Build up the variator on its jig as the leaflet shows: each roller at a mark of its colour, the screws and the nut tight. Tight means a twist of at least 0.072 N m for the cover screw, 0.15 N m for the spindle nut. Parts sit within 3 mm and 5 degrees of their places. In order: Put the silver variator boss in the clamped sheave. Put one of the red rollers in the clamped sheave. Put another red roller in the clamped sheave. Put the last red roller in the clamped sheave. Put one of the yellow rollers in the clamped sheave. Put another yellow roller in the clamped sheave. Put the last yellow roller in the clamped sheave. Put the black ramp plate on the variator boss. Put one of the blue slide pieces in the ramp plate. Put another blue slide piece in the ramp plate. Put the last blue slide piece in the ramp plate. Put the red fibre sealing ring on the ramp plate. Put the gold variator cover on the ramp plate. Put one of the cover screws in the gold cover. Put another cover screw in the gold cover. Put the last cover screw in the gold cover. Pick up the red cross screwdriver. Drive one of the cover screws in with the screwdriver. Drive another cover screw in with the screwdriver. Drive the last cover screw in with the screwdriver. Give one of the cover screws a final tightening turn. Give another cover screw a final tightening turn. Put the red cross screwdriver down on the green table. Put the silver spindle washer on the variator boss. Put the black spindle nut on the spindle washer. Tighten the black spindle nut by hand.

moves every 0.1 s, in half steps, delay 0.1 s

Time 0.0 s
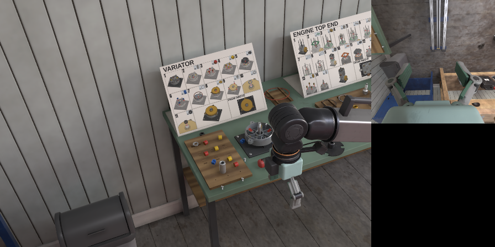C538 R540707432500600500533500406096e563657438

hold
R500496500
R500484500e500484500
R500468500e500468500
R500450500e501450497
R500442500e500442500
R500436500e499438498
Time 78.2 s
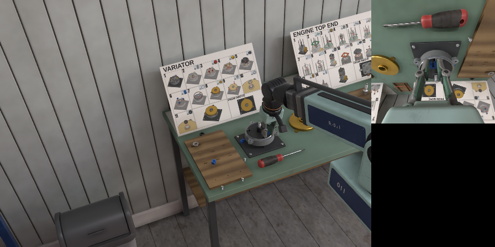C538 R549761558494598519406501467017e564699525

hold
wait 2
R499506498
R501510497
R501512497
R501512497
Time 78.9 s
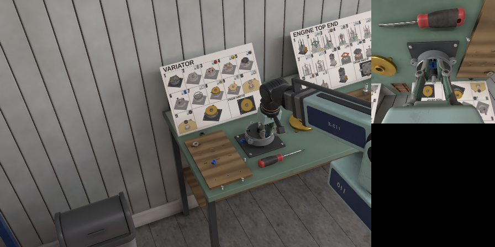C538 R548762557494598519406500467017e563700525

R501510497
R499510498
R502508499
R502508499
hold
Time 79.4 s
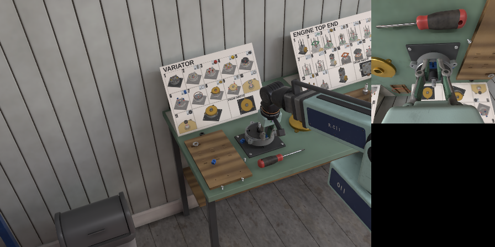C538 R548764557493598519406500467017e563702525

hold
hold
R499500498498500501514
R499500498498500501506
hold
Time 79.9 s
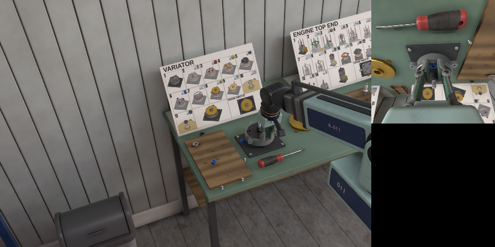C538 R548765557493598519406500467025e563702525

hold
hold
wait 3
R502490499
R497482495499498498506
R469474486498490496500
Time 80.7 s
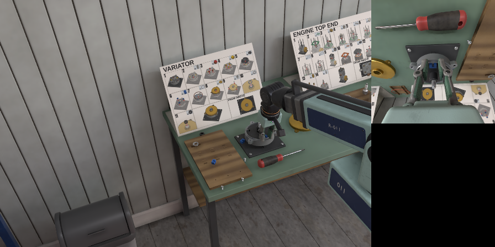C538 R548765557493598518406500467024e563702525

R432476475497478493500
R392488466493458490497
R365500461489442487500
R351514459487430486500
R347522459485424487500
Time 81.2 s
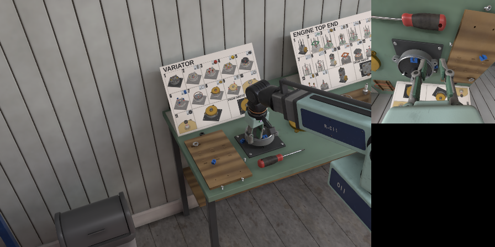C538 R534761552495599514414503449028e550699524

R349530460483426488500
R357534463485432492500
R380536467487448495500
R407532474490464498500
R446520484
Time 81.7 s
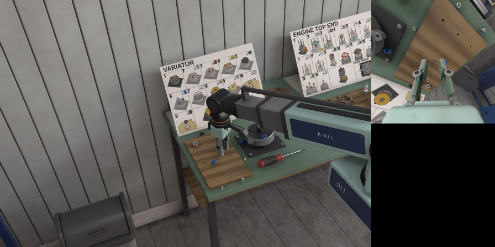C538 R501768543500600502452501412026e517705525

R474510493497492499500
hold
hold
hold
R501514502501498502500
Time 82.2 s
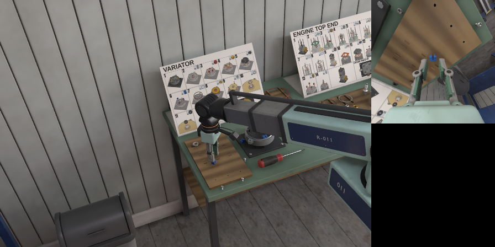C538 R496770541501600500458500409026e513707525

R501528502501496502500
R501534502
R500528500500496500500
R500516500
hold
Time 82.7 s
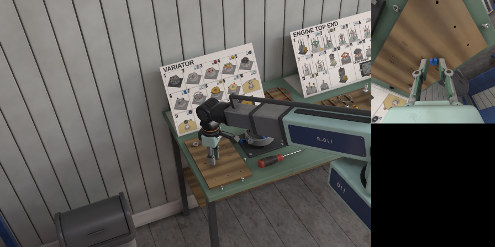C538 R496775541500600500460500409026e514711525

hold
hold
R500500500500500500483
hold
hold
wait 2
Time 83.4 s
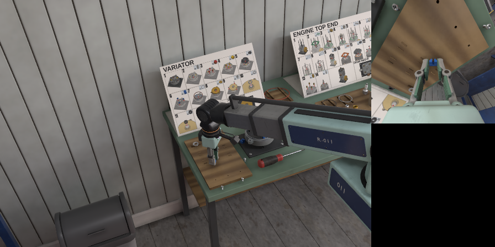C538 R496775541500600500460500408018e514711525

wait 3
R500490500
R502478504
R516462519500490500500
R535450541500478500500
R563446570500458500500
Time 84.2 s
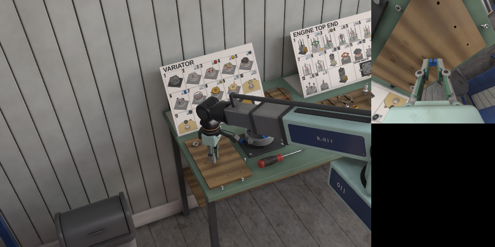C538 R496772542500600500461500408017e514709525

R582450591500442500500
R597458604500428500500
R603466608500420500500
R608472608502416499500
R612476606502414499500
